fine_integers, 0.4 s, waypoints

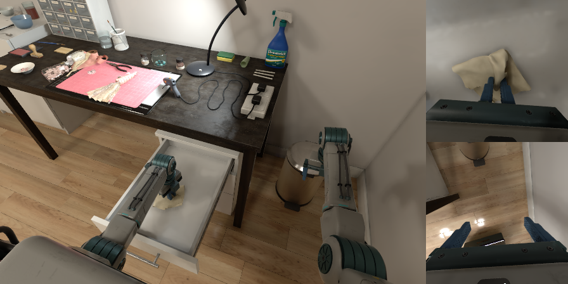R 713 -168 670, -1 -16 -99, -14 -98 16, 110. L 546 379 509, -1 0 -100, 97 -23 -1, 13. Head 21 46. Camera 130 30 1371, 65 25 -72, 36 -93 0
71305,-16834,66962,29744,-2088,10,11000,54565,37850,50946,-24660,-19444,131,1325,3667,8039

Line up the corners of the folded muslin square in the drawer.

71309,-16829,66958,29745,-2088,9,11000,55040,37782,50999,-24658,-19442,115,388,3670,8041
